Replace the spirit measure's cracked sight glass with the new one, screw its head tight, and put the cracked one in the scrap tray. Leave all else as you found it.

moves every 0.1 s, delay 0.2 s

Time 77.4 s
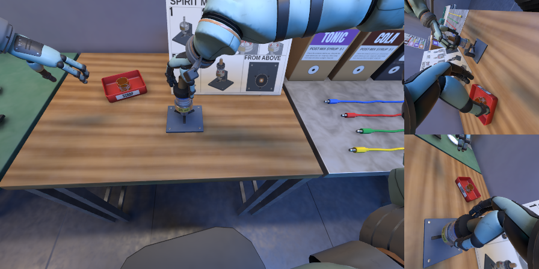C555 R489576343500600500425500566054t513506604i518572605m504572605e578513315 L417571344493594533400496491062t513498605i518423606m504424605e383553264

Rt499500500i500495500m500495500
Rt500501500i500499500m500499500
Rt501512499i500493499m500496499
Rt502525496i500486498m500493498
Rt503533492i499480496m500489497
R501499498500512499500i499481496
R501499499499534499500t502532491i499479495m500487497
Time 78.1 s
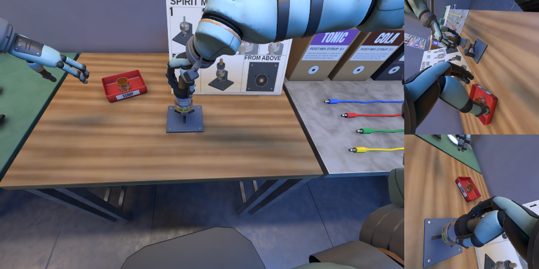C555 R489576343500600500425500566045t513510604i518567605m503568605e578513315 L417571344493594533400496491062t513498605i518423606m504424605e383553264

R500499500499549500500
R500499499501554500500t502531492
R501499499501555499500
R501499499500554499500
R502499499500554499500
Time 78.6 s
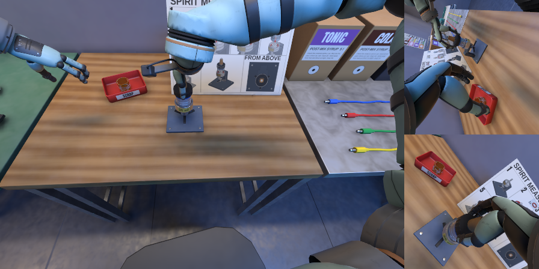C555 R489576344500600499500501600044t513511604i518567605m503568605e560506314 L417571344493594533400496491062t513498605i518423606m504424605e383553264

R502499498500554499500
R502499498500554499500
R502499498500554499500
R502499497501554499500
R502499497501554499500
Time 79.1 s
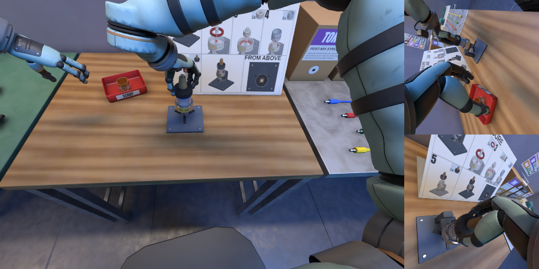C555 R489576344500600499586501552044t514511605i518567605m503568605e537507312 L417571343493594533400496491062t513498605i518423606m504424605e383553263

R502499497500555500500t500531491m501487497
R501499497500554500500
R501499496500554500500
R501499496500554500500
R501499496500554500500e508525513
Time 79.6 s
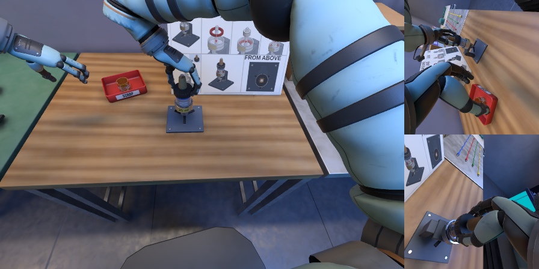C555 R490576344500600500588500453044t514511604i519567605m504568605e526517312 L417571343493594533400496491062t513498605i518423606m504424605e383553263

R500499496500554500500e523526516
R500500496500554500500
R500500496499554500500
R500499497499554500500
R499499497500555501500
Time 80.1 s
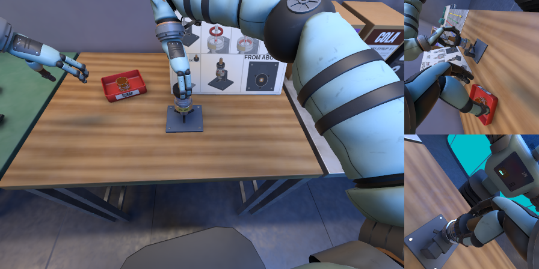C555 R490576343501600500505500400044t513511604i519566605m504568605e541529321 L417570343493594533400496491062t513498605i518423606m504424605e382553263

R498498498500543501500
R499498498499521502500t509532492
Rt513532492
hold
R497498499500502500500t517533492
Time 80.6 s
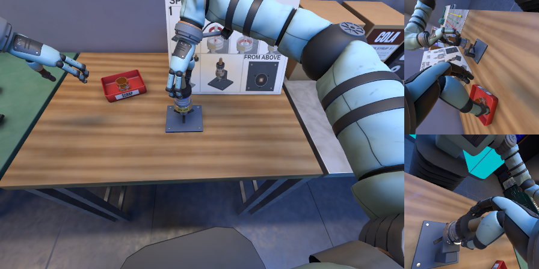C555 R490576343501600499450500414043t503511603i521565605m504568605e558537324 L417570343493594533400496491062t513498605i518423606m504424605e382553263

R498498499
Rt517533491
R498498499500505501500
R498498499500512501500t518534491i496480495
R499498499500516500500
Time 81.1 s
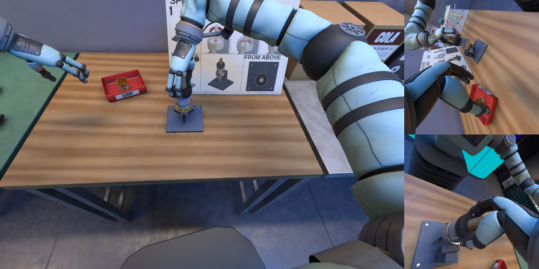C555 R490576343501600499447500415043t506511604i521565605m504568605e559538324 L417570343493594533400496491062t513498605i518423606m504424605e383553263

R500498498500516500500t519534490
R499498498500512501500
R499498500
hold
hold
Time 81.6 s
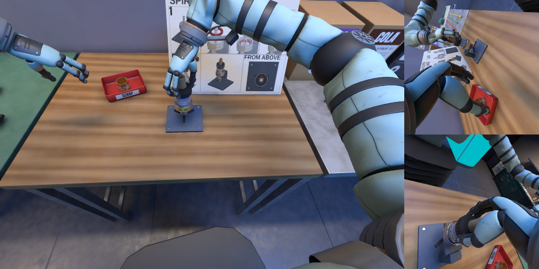C555 R490576343500600499432499427042t513511604i520564605m504567605e564540324 L417570343493594533400496491062t513498605i518423606m504424605e382553264

R498498500501508500500
R498498500501515500500
R498498501500515500500
R498498501500513500500
hold
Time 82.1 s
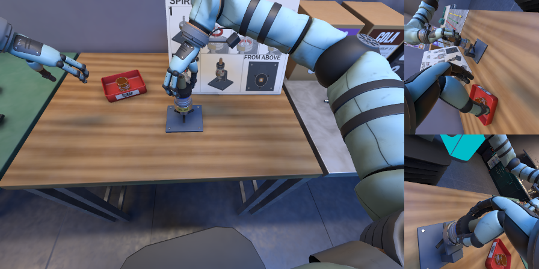C555 R490576343501600499423500437042t513511604i520563605m505568605e567542323 L417570344493594533400496491062t513498605i518423606m504424605e382553264

hold
Rt514533490i496482495m499487497
hold
Rt510525495i497485497m499490498
Rt504509499i498495499m500496499
Rt500499500i500501500m500501500
hold
Rt501499500i500501500m500502500
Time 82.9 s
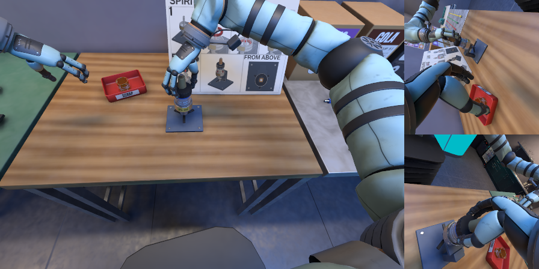C555 R490576343501600499419500441045t512509604i521565605m505569605e569542323 L417570344493594533400496491062t513498605i518423606m504424605e383553264

Rt500499500i500502500m500503500
Rt500495499i499505500m500506500
Rt500491500i499512500m499510500
Rt500488500i497517500m499514500
Rt501488500i498514500m499514500
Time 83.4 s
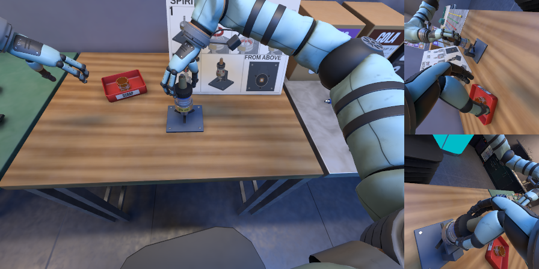C555 R490576343501600499418500442058t512503604i520572605m505575605e569542323 L417570343493594533400496491062t513498605i518423606m504424605e383553263

Rt500490499i498509500m499510500
Ri499505499
hold
hold
hold
hold
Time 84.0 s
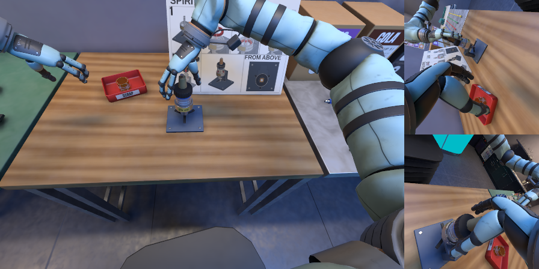C555 R490576343501600499418500442081t512489603i518589604m503590606e569542323 L417570343493594533400496491062t513498605i518423606m504424605e383553263

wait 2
R501497499
R501489499
R501480499
R500471498
R502464498501501501500
R514464497504502502500
R528467496507503503500
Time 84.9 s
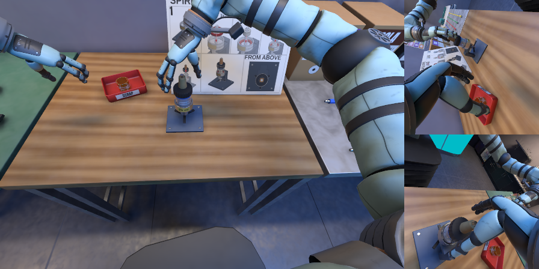C555 R490566343500600499418500442081t512489603i518589604m503590606e569536322 L417570343493594533400496491062t513498605i518423606m504424605e383553263

R540475495509503503500
R547484494509503503500
R549489493509504504500
R548492493509504504500
R544495494508503503500
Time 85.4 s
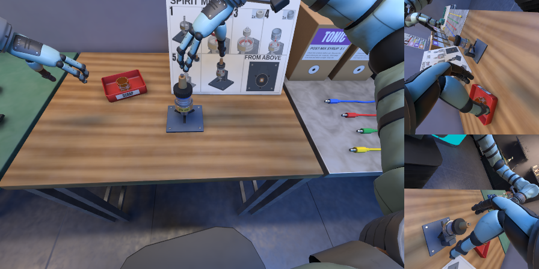C555 R508552342495599515415503448081t512489603i518589604m503590606e592531314 L417570343494594533400496491062t513498605i518423606m504424605e383553263

R538497495507502502500
R523498497504501501500
R507498498
hold
hold
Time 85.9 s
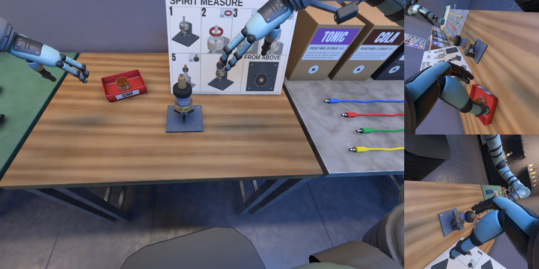C555 R526551340490596528412505452081t512489603i518589604m503590606e606530304 L417570344493594533400496491062t513498605i518423606m504424605e382553264

hold
hold
hold
hold
R500499499
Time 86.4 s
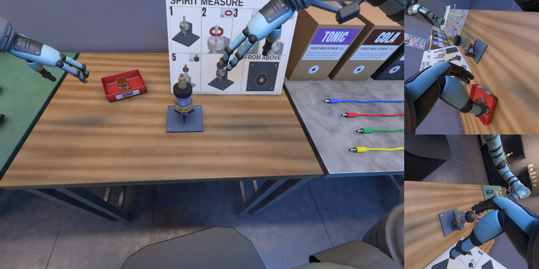C555 R526551340491596527412505452081t512489603i518589604m503590606e606530304 L417570343493594533400496491062t513498605i518423606m504424605e383553264

hold
hold
hold
hold
hold
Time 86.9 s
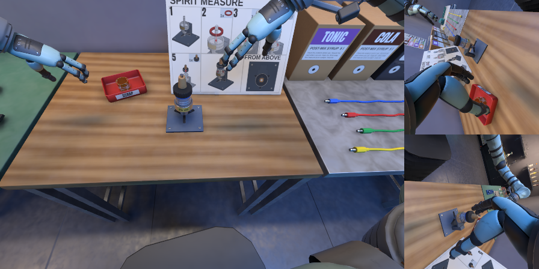C555 R526551340491596527412505452081t512489603i518589604m503590606e606530304 L417570343493594533400496491062t513498605i518423606m504424605e383553264

hold
hold
hold
hold
hold
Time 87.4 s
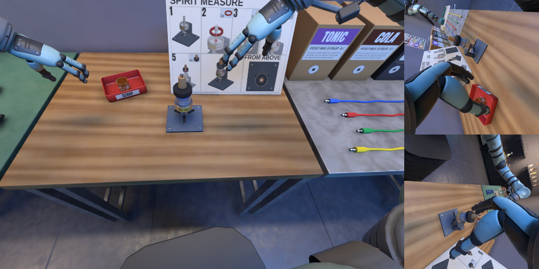C555 R526551340491596527412505452081t512489603i518589604m503590606e606530304 L417570343493594533400496491062t513498605i518423606m504424605e383553264

done
